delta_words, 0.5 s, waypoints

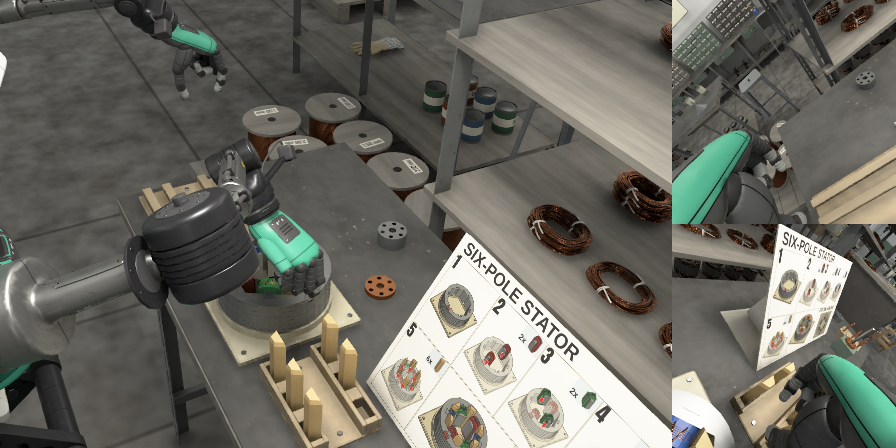R -25 783 832, 0 100 0, 82 0 -57, 16, tips 15 25 124, 15 70 125, 6 43 73, -10 41 63, -21 40 56. L -224 676 1256, 0 100 0, -88 0 -48, 33, tips 15 -14 124, 15 -79 126, 7 -44 74, -10 -40 66, -22 -40 59. Camera 1742, 3 62 79, 100 -4 0

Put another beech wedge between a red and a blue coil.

R right 21 down 1 near 118 ccw 44 open 1t500500500i500500500m500500501r500499503l500499504 L right 0 open 1t500501500i500500500m500500499r500500500l500500500
